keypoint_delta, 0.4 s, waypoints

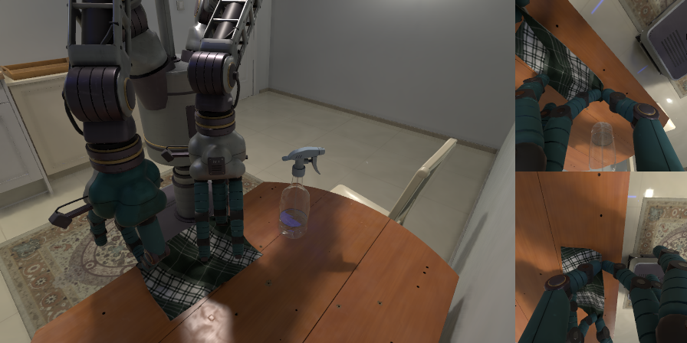R -231 486 429, 0 100 0, -76 0 65, 0, tips 0 -15 233, 37 124 232, 0 12 236, -37 124 232. L -81 489 576, 1 100 -1, -9 1 100, 0, tips 0 16 232, 37 -124 232, 0 -12 235, -37 -124 232. Camera 1354, 1 53 85, 100 -2 0

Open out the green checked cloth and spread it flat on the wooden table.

R492532509500500502500500502t500531484m500454473r500500499 L487530504499499503499499503t500486494i500500500m500521490
